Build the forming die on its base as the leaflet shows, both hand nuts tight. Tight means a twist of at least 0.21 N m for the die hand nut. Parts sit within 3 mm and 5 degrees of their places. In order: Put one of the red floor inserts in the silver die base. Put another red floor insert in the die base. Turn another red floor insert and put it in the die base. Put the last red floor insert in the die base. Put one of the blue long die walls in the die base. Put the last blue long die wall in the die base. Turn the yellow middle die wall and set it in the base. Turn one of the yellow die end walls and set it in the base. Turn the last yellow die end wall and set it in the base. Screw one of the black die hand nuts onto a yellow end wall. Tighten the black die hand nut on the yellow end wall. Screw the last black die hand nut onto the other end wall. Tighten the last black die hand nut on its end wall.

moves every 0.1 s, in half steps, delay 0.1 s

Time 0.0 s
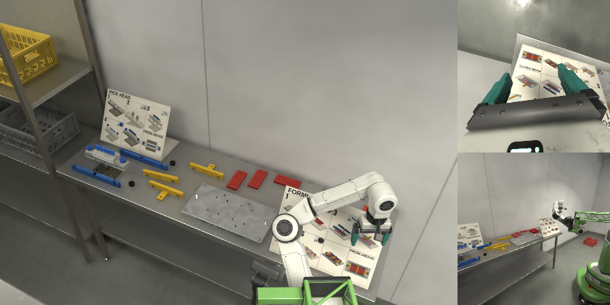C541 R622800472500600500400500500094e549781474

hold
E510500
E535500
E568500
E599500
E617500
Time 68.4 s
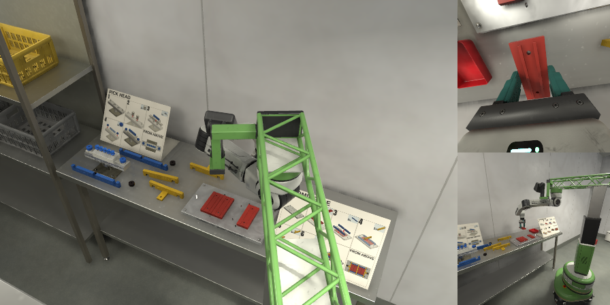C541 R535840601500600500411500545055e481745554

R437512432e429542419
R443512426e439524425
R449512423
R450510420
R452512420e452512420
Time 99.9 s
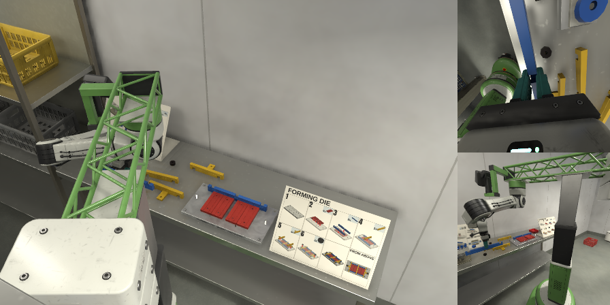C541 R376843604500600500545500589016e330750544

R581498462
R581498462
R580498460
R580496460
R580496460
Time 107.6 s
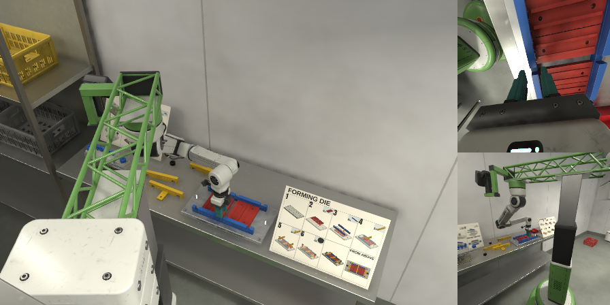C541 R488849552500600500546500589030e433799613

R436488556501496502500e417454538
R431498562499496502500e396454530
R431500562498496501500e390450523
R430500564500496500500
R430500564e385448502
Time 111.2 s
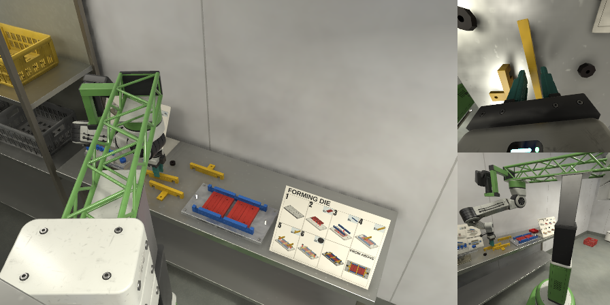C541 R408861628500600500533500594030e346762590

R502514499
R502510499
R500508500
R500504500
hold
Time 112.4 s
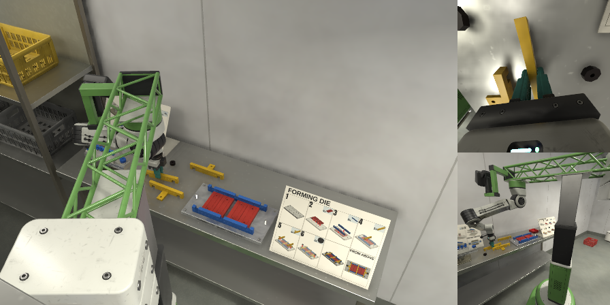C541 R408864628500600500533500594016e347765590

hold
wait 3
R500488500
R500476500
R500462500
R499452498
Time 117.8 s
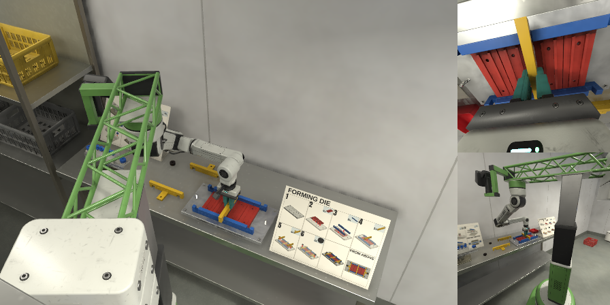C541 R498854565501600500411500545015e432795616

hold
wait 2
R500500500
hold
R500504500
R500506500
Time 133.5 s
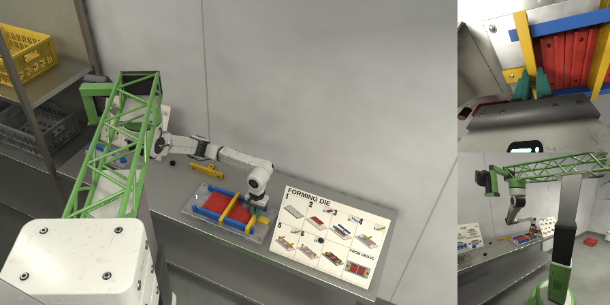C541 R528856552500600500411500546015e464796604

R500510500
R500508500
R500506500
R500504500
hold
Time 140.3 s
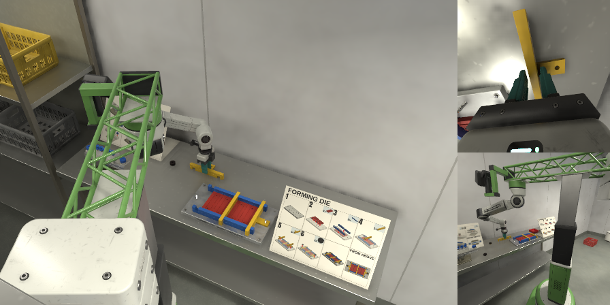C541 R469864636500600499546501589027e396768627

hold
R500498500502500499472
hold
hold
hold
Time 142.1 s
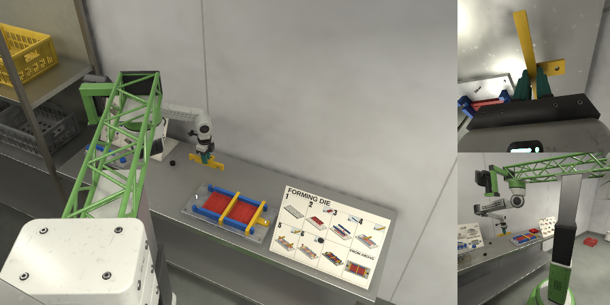C541 R469844635500600500543500590015e391755629

R501480465500470500500
R502498460500466500500
R501500458498466501500
R501500458498466501500
R501498458500466500500e499510498
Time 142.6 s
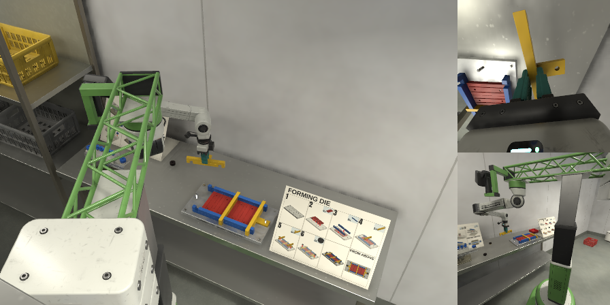C541 R469840626500600500519500598015e390757629

R501498458500466500500e499510498
R501498458500468500500e501512498
R499500459500466500500
R499500459500466500500
R499498459500466500500
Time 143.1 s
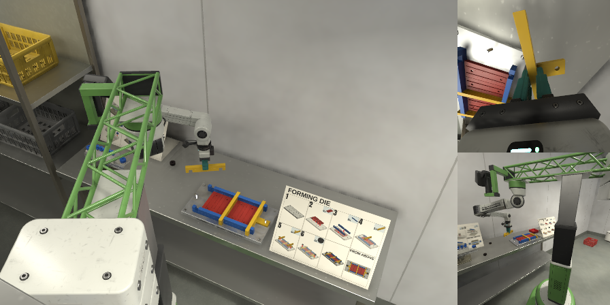C541 R469840615500600500488500599015e390761628

R502498460500466500500
R502498460500466500500
R503500458500466500500
R501498458500466500500
R502498460500468500500
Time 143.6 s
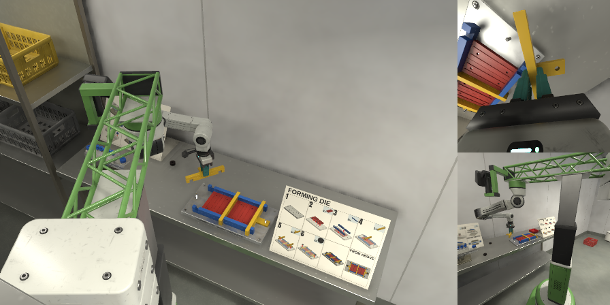C541 R469841605500600500458500591015e391768626

R500498461498468501500e506526492
R502500460500466500500e508526492
R501500458500466500500e508530490
R499498459500466500500e509532487
R499498459500466500500e509534485
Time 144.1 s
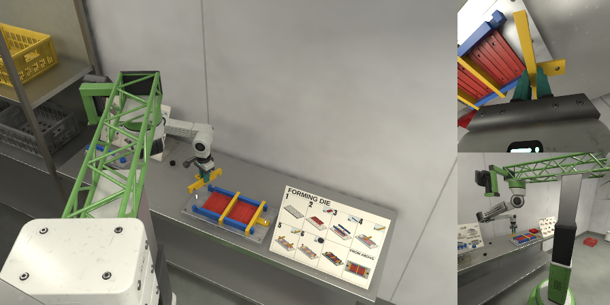C541 R470841594500600500432500573015e393775623

R502498460500466500500e510534485
R502502460500468500500
R501508465500472500500
R500524475500482500500
R499536488500490500500
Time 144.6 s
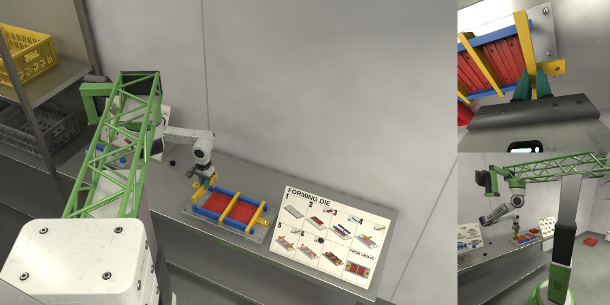C541 R470843583500600500413500549015e395786618

R501536496
R500526500
R500512500
hold
R500498500
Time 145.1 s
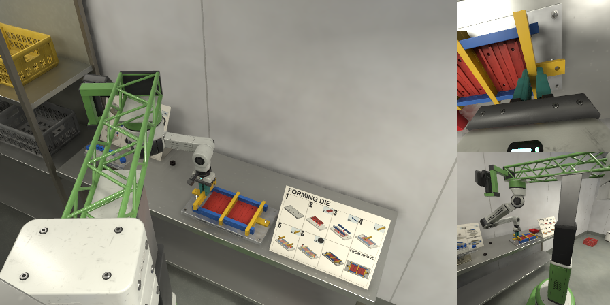C541 R470850582500600500411500546015e394789616

R500498500
hold
R499498498
hold
R499500496498498501500
R499502496
R499506498
R500506500
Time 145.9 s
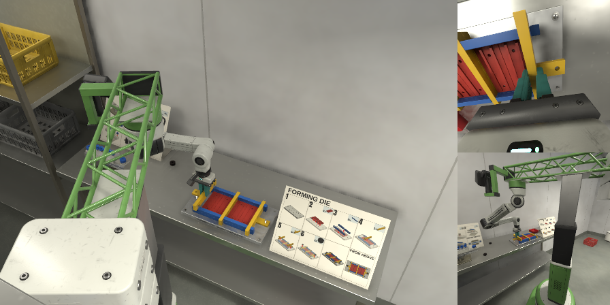C541 R470851582500600499411500546015e394789615

R500508500
R499508498
R499506498
R500504500
R500502500
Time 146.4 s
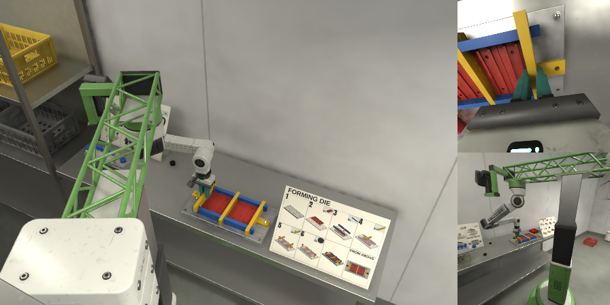C541 R470853582500600499411500546015e394790615

R500500500
hold
hold
R500500500
R500502500
R500504500
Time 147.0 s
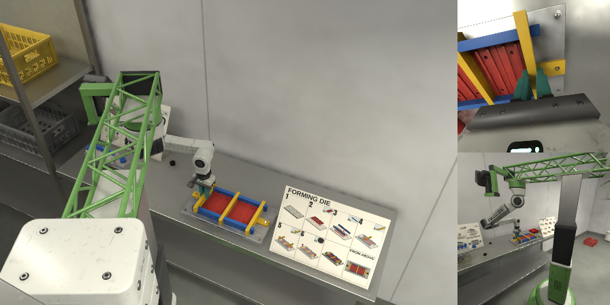C541 R470854582500600499411500546015e393790614

R500506500
R500508500
R500510500
R500512500
R500510500
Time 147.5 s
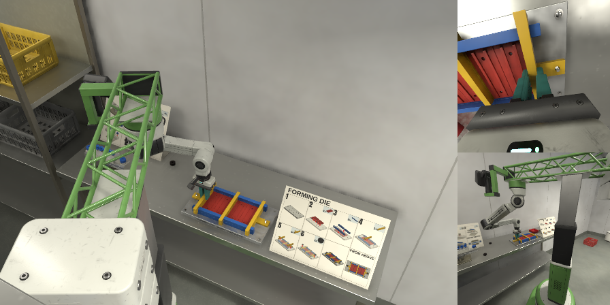C541 R470857582500600499411500546015e393791614

R500508500
R500506500
R500504500
R499504498e503496505
R499504498500500500500e503496505
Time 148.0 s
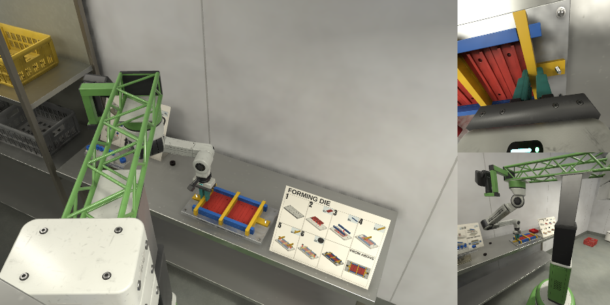C541 R470859582500600500411500546015e393792613

Re501500502
hold
hold
R499504498500500500514
R499504498500500500508
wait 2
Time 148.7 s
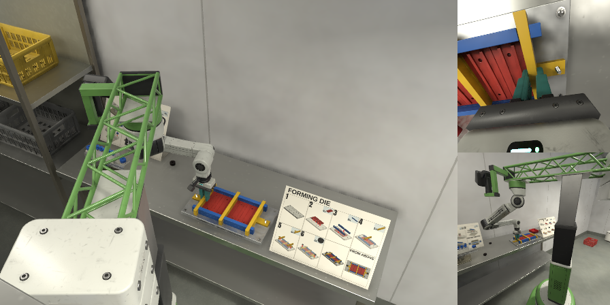C541 R470859582500600500411500546016e394791614

R500504500
hold
hold
hold
hold
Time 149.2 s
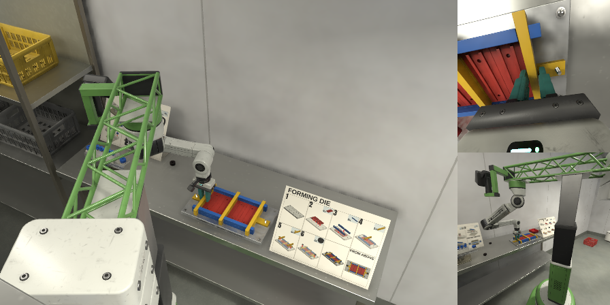C541 R470859582500600500411500546023e393791614

hold
R500486500500500500518
R500474500
R500458500
R497448503
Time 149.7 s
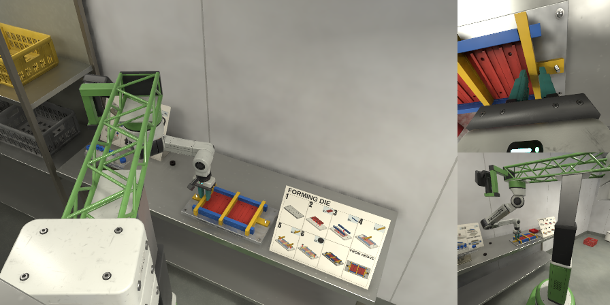C541 R470856582500600499411500546029e394791614

R488444518500492500500
R480450532502484499500
R469470547500474500500
R462490560500468500500
R457502565500464500500e434480476
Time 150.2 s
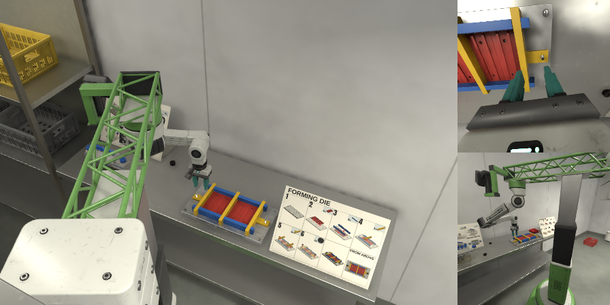C541 R465845590500600500405500533041e387786615

R457504563500464500500
R455502564500464500500
R457502563500466500500
R457500563500466500500
R457502563500464500500
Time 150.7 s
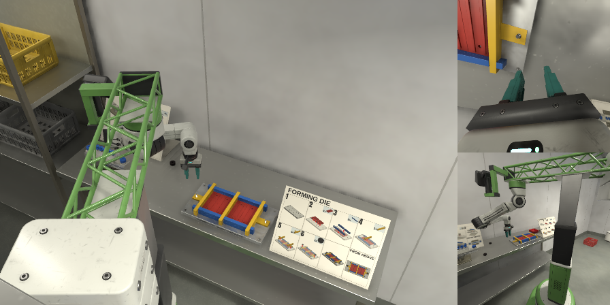C541 R453845607501600500400501501041e372782607

R457502563502464499500e467490476
R457504563500466500500
R457504565501466502500
R457504565500464500500
R457502563500464500500
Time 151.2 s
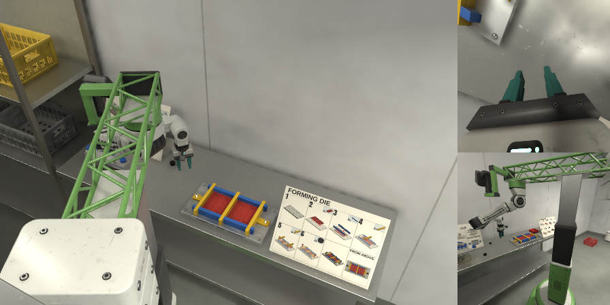C541 R442846624500600500405500469041e363780601

R457502563502464499500
R459502565502466501500e492494494
R459504565500466500500e496494499
R457502565500464500500
R457506563500466500500
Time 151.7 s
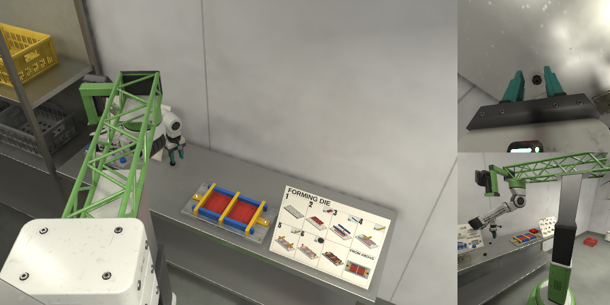C541 R431847641501600500420500440041e361780598

R461516556502470501500
R469532546502474501500
R482546525500484500500
R494552510e512518497
R501544502
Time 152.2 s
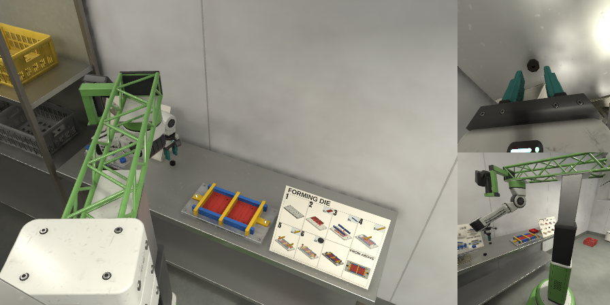C541 R423855653500600500435500424041e362783598

R500530500
R500516500
hold
hold
hold
R502502499
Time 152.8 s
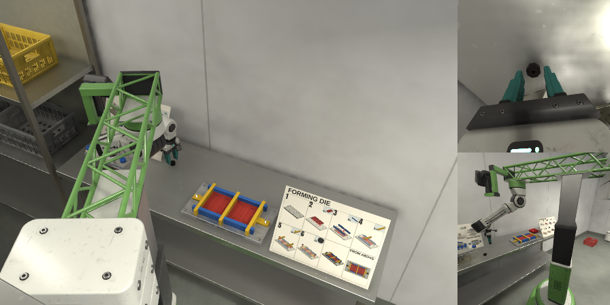C541 R423861653500600500435500424041e364786597

R502504499
R500508500
R499512498
R499516498
R502518499
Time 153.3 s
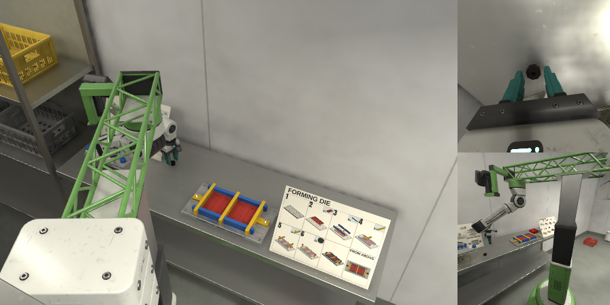C541 R423863653500600500435500424041e365787597

R501518502502498499500
R500514500
R500510500
R502508499
hold
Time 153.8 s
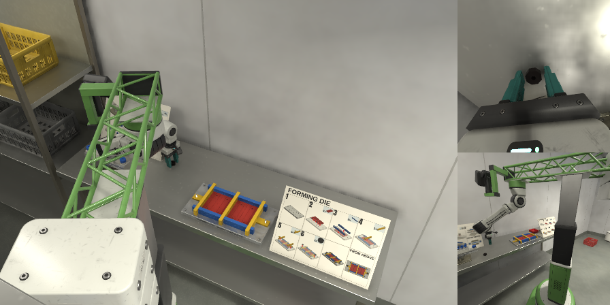C541 R423867653500600501435501424041e365789596

R500500500
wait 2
R500498500500500500460
R500500500500500500460
R500500500500500500460
hold
R500498500500500500463
hold
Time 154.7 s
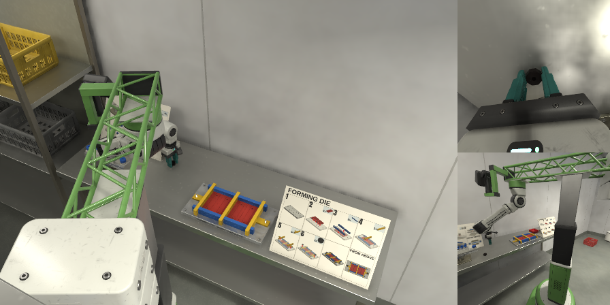C541 R423867653500600501435501424029e366789596

hold
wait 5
R501490498
R501478498
R500464500e490480509
R500454500
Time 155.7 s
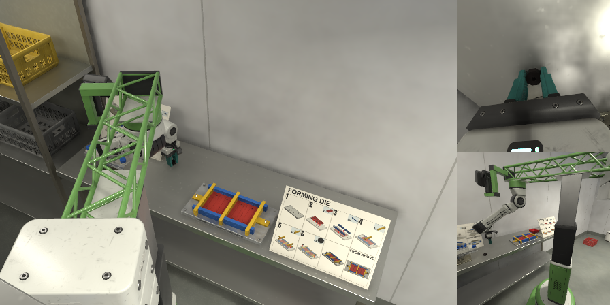C541 R424865653500600501435501424028e365788596

R503442495
R509436485
R518444466498498501500
R531460444498496501500e490492494
R537478430500494500500e493502489
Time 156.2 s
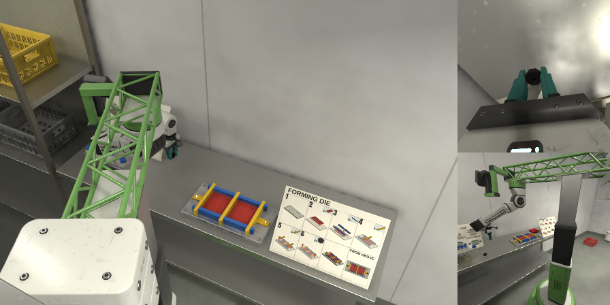C541 R425851649500600501436501423028e361783597

R540492425500494500500
R542498425498494501500
R542498425498494501500
R542496423500494500500
R544496422500494500500e513522493
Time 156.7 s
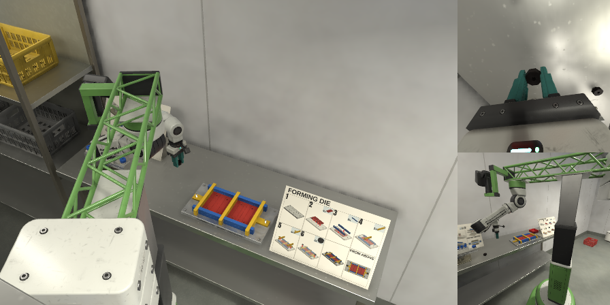C541 R436848630500600500440500420028e361787594

R544496424498494501500e518522497
R544496424498494501500e522526498
R542498425500492500500e524530498
R542498425500492500500
R544498424500494500500
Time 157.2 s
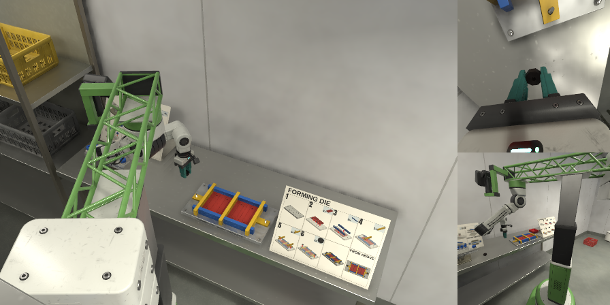C541 R447847610500600501445500416028e366793592

R544498424500494500500
R539500428500494500500
R535504437498496501500
R525516454498496501500
R514530474e511510493
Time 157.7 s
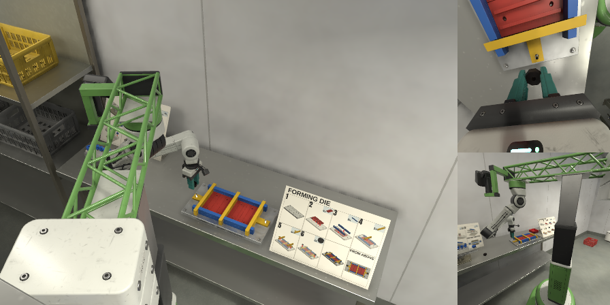C541 R457847591500600500450500414028e376803590

R505532488
R501526498
R500514500
hold
hold
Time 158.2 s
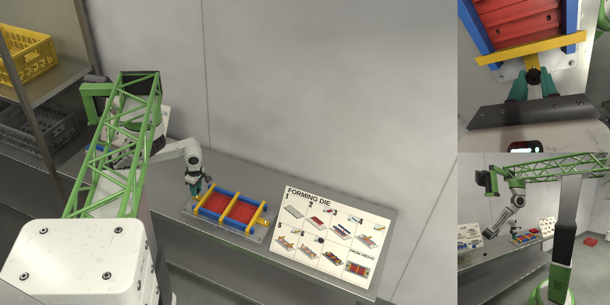C541 R459854588500600500451500413028e377805589

hold
R500500500500496500500
R500500500502492499500
R498502501502488499500
R498502501500482500500
R498504501500478500500
